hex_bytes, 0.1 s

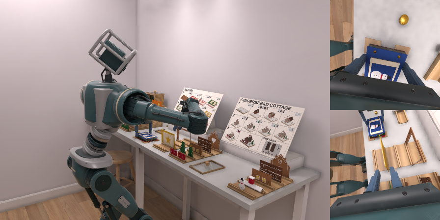R 85 422 1555, -34 79 50, 82 -2 58, 28. L -137 544 1837, 0 100 0, 82 0 57, 99. Base. Camera 574, 1 20 98, 100 -3 0

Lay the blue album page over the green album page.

800800800800800800BF98008007F9800800800279800800800
